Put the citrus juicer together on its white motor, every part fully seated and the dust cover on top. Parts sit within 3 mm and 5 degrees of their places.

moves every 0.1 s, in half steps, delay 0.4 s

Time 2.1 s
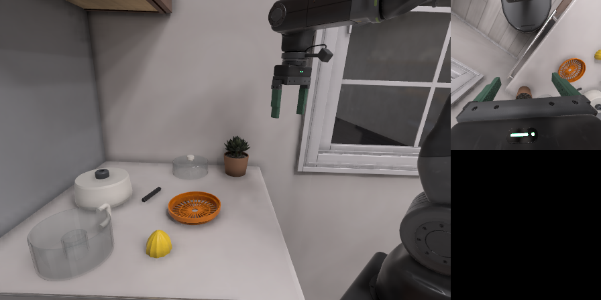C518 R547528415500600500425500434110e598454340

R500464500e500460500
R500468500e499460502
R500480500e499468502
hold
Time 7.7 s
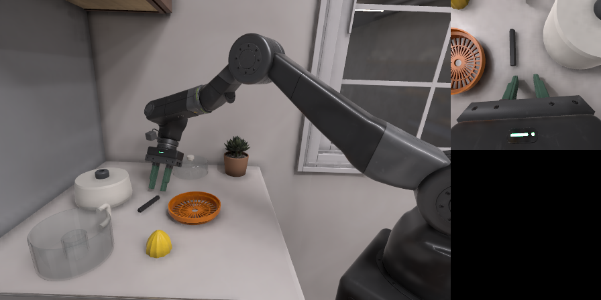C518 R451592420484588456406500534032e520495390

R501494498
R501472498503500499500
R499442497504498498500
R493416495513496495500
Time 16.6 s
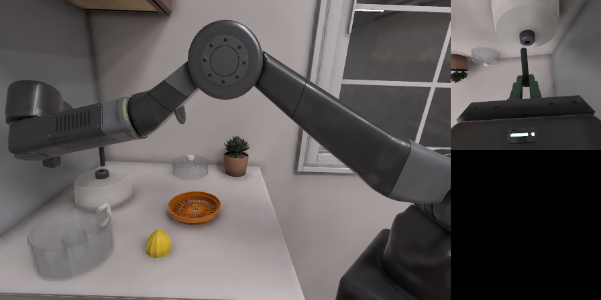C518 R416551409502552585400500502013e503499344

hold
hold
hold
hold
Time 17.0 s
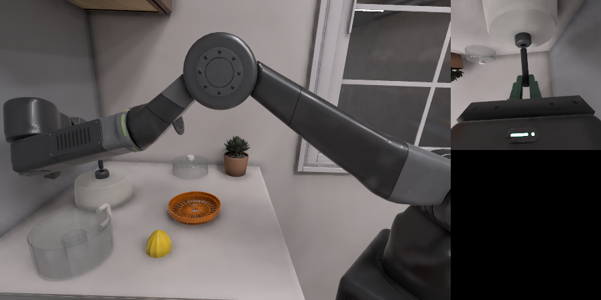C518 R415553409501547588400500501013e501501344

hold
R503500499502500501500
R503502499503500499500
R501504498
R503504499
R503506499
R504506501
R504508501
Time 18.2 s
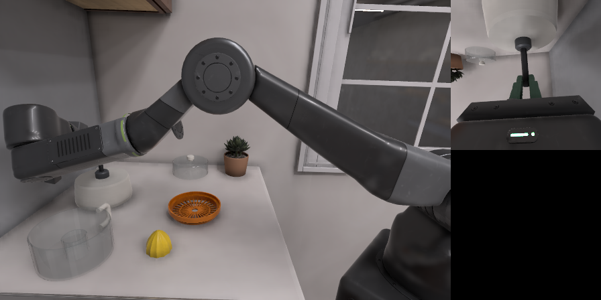C518 R415556409501546589400501501013e501503344

R503508499
R503508499
R503508499
R504506498
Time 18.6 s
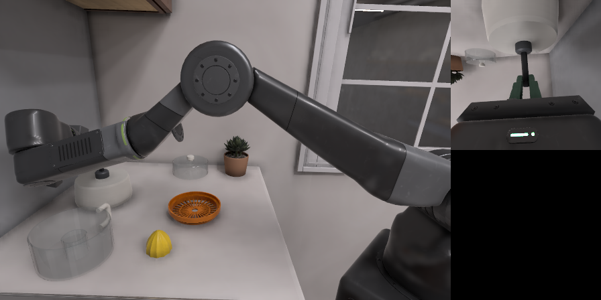C518 R415558409501546589400500501013e500504344

hold
R503498499500500500500
hold
hold
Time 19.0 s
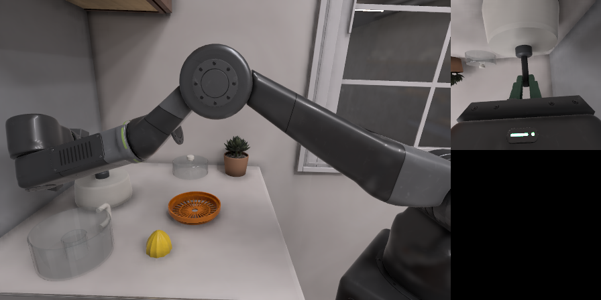C518 R415560409501546589400500501013e500505344

hold
hold
hold
R503498499500500500519
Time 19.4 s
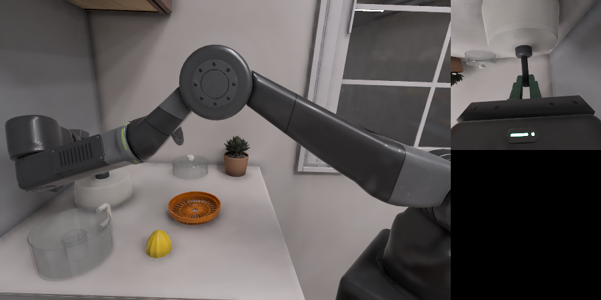C518 R415560409501545589400500501013e500505344

hold
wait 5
R504480501
R503456499499500502507
R509452477489492495500
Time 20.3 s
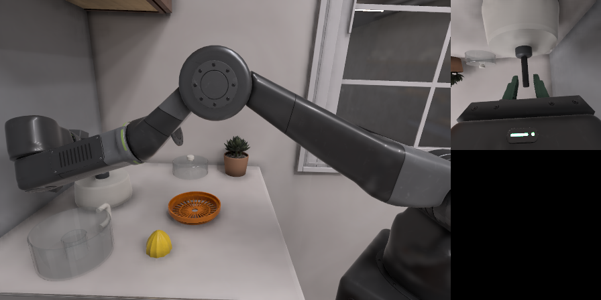C518 R414560409501545589400501501032e500505344

R517472441475480483514
R524496412464470478500
R526522399460466477507
R526532396458464480500
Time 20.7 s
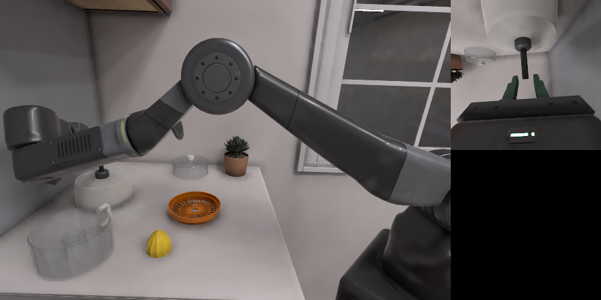C518 R415555409500547588400501500032e501503344

R526534396458464483507
R528530396460466487500
R529530391461466490507
R527526394463468494500
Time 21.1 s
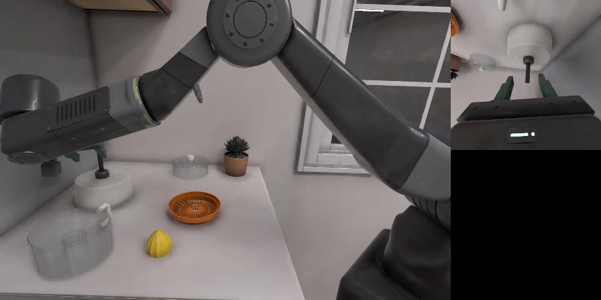C518 R419556389491569572404513475053e509487338

R524524398463470497500
R520528422472476498500
R513530456484486499500
R507524483493494500500
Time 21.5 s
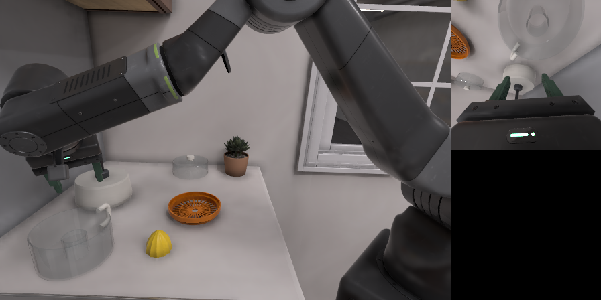C518 R424563366482587545416510447067e517475332

R503510495497498501504
hold
hold
R502498501500500500497
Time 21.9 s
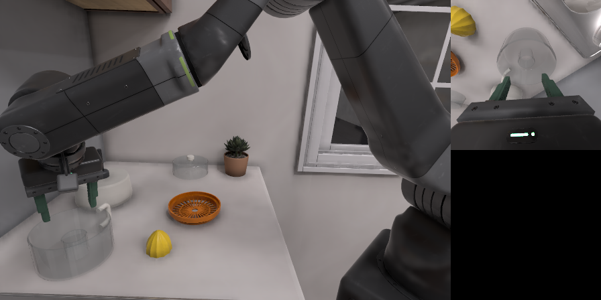C518 R428570352478594527425501434067e522471329

hold
hold
hold
hold
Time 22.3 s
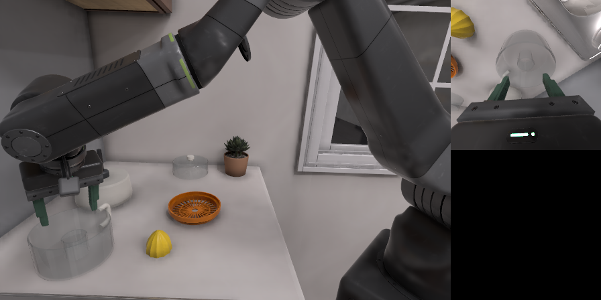C518 R428570352478594527425501434071e522471329

hold
R502522501499502502500
R502548501
R500562500
R501564498
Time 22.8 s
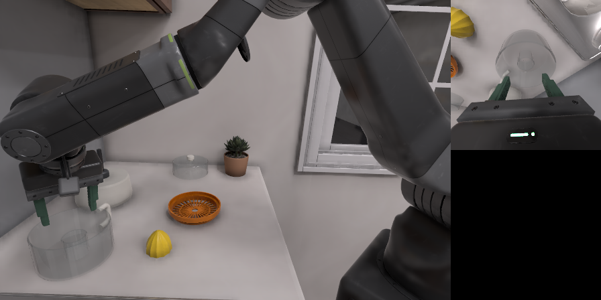C518 R428571352478594527425501434068e521471329

R503550499
R502532501
R502514501
hold
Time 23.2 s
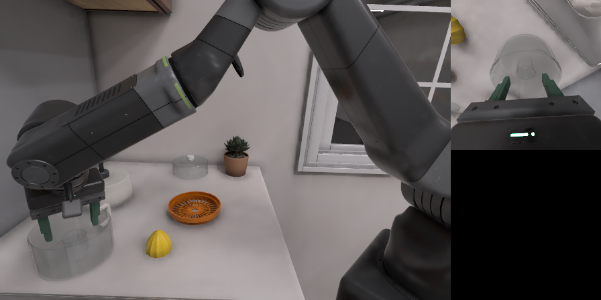C518 R427581352478594526425500434068e518475329

hold
R503498499500500500460
R503498499500500500460
R503498499500500500460
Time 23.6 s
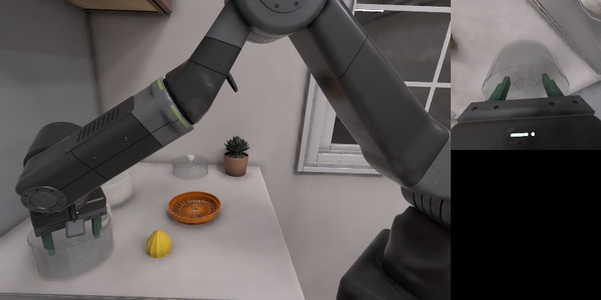C518 R427588352477594526425500434068e515479329

R503496499500500500460
R503496499500500500490
R503498499500500500490
R503492499500500500490
R502470501
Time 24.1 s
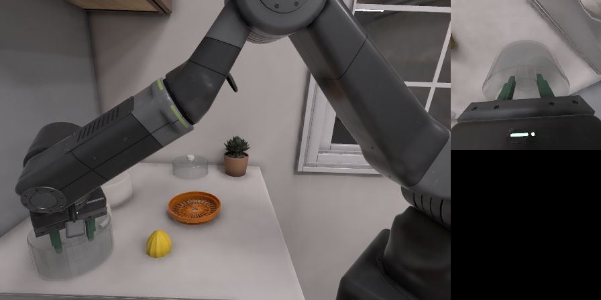C518 R427588352478594526425500434045e515479329

R499442504
R500416514499498502500
R496402527500496500500
R494404544500496500500
R489414558500496500500
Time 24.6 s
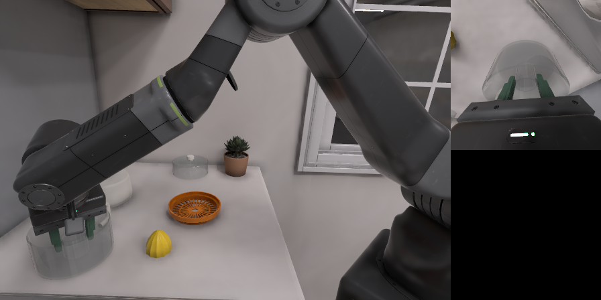C518 R427586352478594526425501434045e516478329

R487422571500494500500
R487432576500494500500
R483438581502492501500
R480442586502492501500
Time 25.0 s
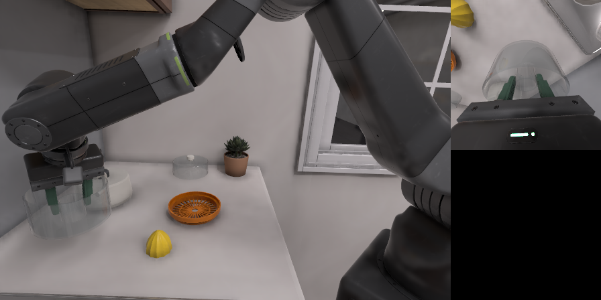C518 R426567358477594525426500433045e521471332

R479448590500492500500
R481454591500492500500
R481454591502492501500
R482454590502492501500
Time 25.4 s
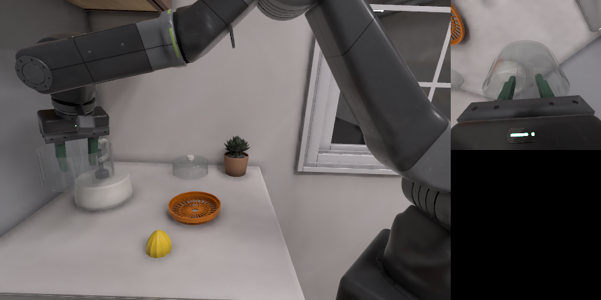C518 R422552374476594524430500429045e522470341

R484468584502494501500
R488488574502494501500
R494520544
R500548514
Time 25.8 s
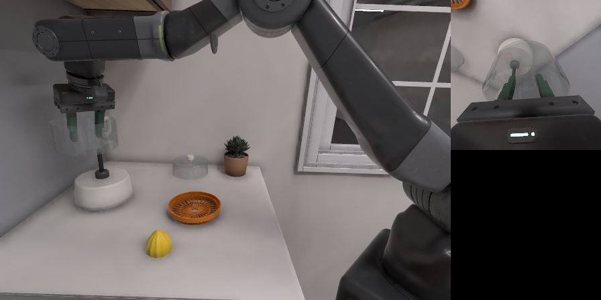C518 R417541394475594523434500425045e519475351

R504560501
R506562499
R504562501
R502560501
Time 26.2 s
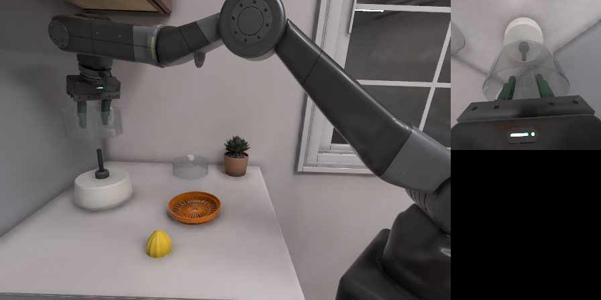C518 R413540409474594522438501422045e514483359

R503548499
R504534498
R504520498
R503510499
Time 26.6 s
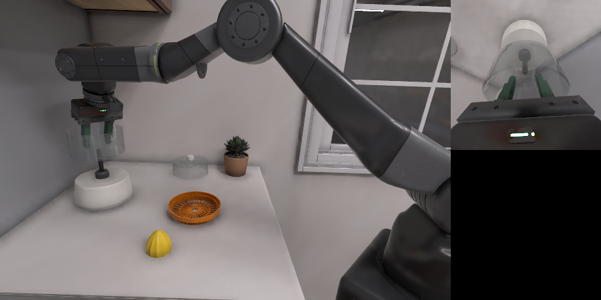C518 R414554410473594522438501422045e513485359

R503502499
hold
hold
hold
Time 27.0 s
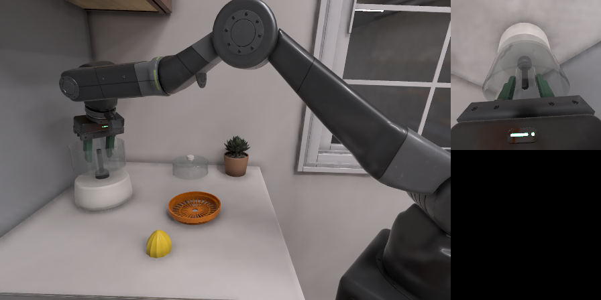C518 R413563410473594522438501422045e511487359

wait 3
R506498499
R507500500
R509504501
R507506500
R504506501
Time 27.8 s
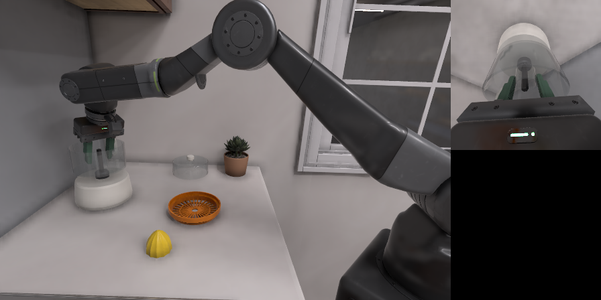C518 R413564409473594522438501422045e511487360

R503508499
R503508499
R503506499
R503506499
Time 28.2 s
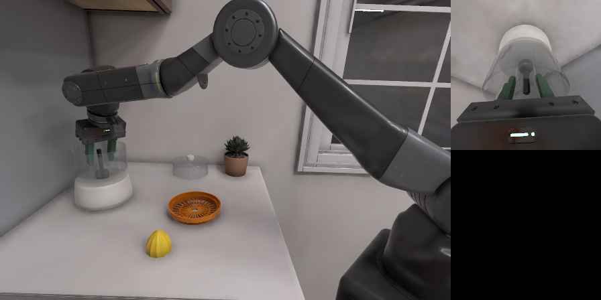C518 R414565410473594522438501422045e512487360

R504508501
R504508501
R503506499
R503506499
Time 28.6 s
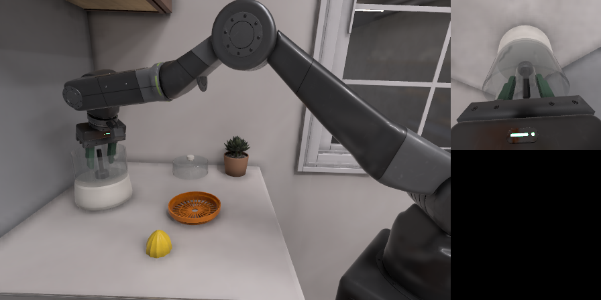C518 R414568410473594522438501422045e511488360

R503506499
R503504499
hold
hold
